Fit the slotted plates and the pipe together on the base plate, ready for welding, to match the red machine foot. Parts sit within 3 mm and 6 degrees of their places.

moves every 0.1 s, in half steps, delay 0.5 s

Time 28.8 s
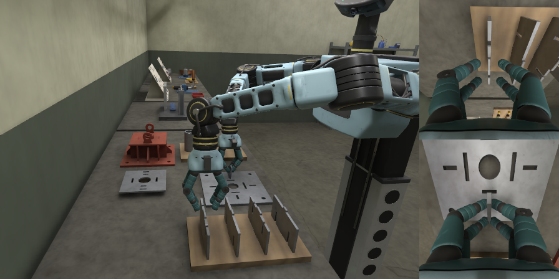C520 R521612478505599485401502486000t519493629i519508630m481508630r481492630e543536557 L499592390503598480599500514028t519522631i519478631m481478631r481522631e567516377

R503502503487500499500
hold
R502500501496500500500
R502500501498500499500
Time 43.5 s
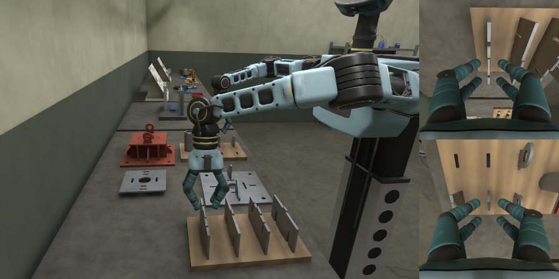C520 R513599550501599488401500486028t519478631i519522631m481522631r481478630e578529594 L499592391503598479599500514028t519522631i519478631m481478631r481522631e567516377

R503546497501500498500
R503562497t500504500i500496500m500495500
R503564499t500504500i500496500m500495500r500504500
R501550498t500504500i500496500m500495500e484504492
R503534499t500504500i500496500m500495500r500503500
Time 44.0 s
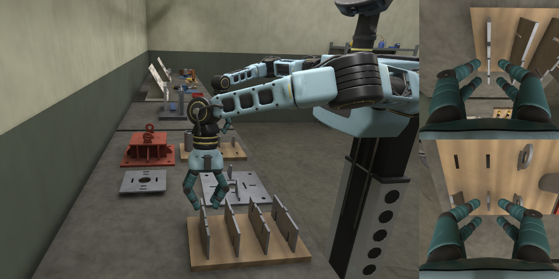C520 R513599550501599488401500486028t519478631i519522631m481522631r481478630e577529594 L499592391503598479599500514028t519522631i519478631m481478631r481522631e567516377

R503516499t500504500i500496500m500495500r500503500
Rt500504500i500496500m500495500r500503500
Rt500504500i500496500m500495500r500503500
Rt500504500i500496500m500495500r500503500
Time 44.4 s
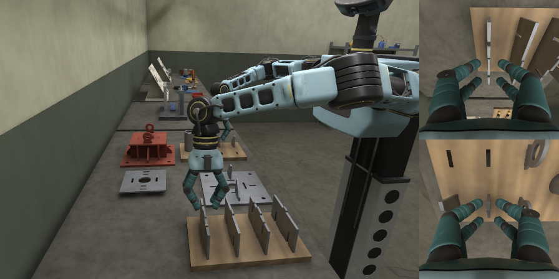C520 R513609549503599488401501486019t519483631i519518631m481517631r481482630e575531593 L499592391503598479599500514028t519522631i519478631m481478631r481522631e567516377

Rt500504500i500496500m500495500r500503500
Rt500505500i500496500m500500499r500503501
Rt500504498i500495498m500494497r500504498
R503498499t500511494i500482491m500481490r500517492
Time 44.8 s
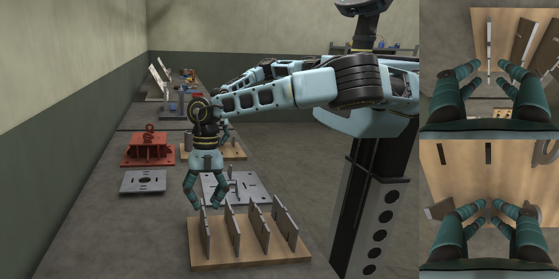C520 R513613549502599488401501486010t519488631i519514631m481511631r481486630e574531592 L499592391503598479599500514028t519522631i519478631m481478631r481522631e567516377

R501492498t500519489i500471482m500470481r500528483
R501484498t500520488i500469479m500468478r500530481
R503464495502498501500
R502450486502494501500i500470480
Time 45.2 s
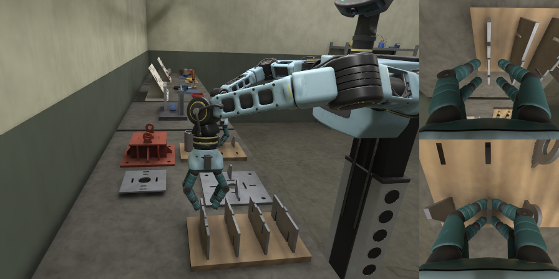C520 R513613549502599488401500486003t519491632i519510631m481508631r481488631e574531592 L499592391503598479599500514028t519522631i519478631m481478631r481522631e567516377

R500442462502482501500
R496450437502470501500
R492466404502454501500
R492484379504444502500
